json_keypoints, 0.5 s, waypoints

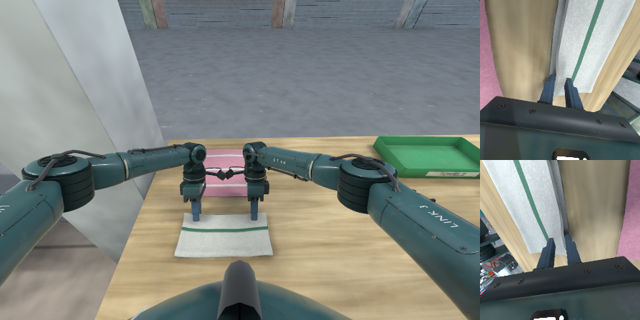R 462 -47 828, -46 0 -89, 89 -1 -46, 20. L 458 140 828, -45 0 -89, -89 0 45, 20. Base. Head 0 42. Camera 113 0 1383, 74 0 -67, 0 -100 0
{"right": {"points": [517.1, -46.8, 934.0, 443.8, -46.6, 836.9, 479.6, -47.1, 818.2]}, "left": {"points": [512.6, 139.7, 934.5, 440.3, 140.3, 836.7, 475.9, 140.1, 818.5]}, "base": [0.0, 0.0, 0.000], "head": [-0.001, 0.734]}

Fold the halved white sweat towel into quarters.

{"right": {"points": [522.3, -63.2, 975.5, 459.6, -61.9, 870.5, 503.7, -61.9, 854.6]}, "left": {"points": [524.2, 125.7, 970.3, 461.0, 123.3, 865.7, 505.2, 127.0, 849.5]}, "base": [0.2, 0.1, 0.000], "head": [-0.001, 0.748]}
